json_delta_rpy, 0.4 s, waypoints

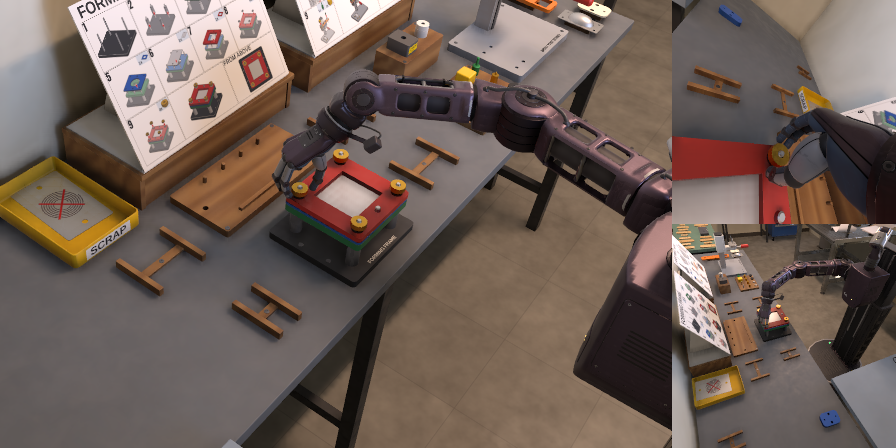R 656 -35 114, 0 -1 -100, 57 82 0, 33, tips 12 16 104, 20 62 105, 6 62 105, -8 34 55, -18 33 50. Base. Camera 83 892 1080, 34 -64 -69, -82 -56 11

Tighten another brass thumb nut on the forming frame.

{"arm": {"position": {"x": 0.1, "y": 0.0, "z": 0.0}, "grip": 0.08, "thumb": {"thumb_x": 2.3, "thumb_y": 26.5, "thumb_z": -7.1}, "index": {"index_x": -0.9, "index_y": -14.3, "index_z": -2.8}, "middle": {"middle_x": -1.0, "middle_y": -14.3, "middle_z": -3.9}, "ring": {"ring_x": 0.0, "ring_y": -0.1, "ring_z": -2.5}, "little": {"little_x": 0.6, "little_y": 0.0, "little_z": -2.2}}}
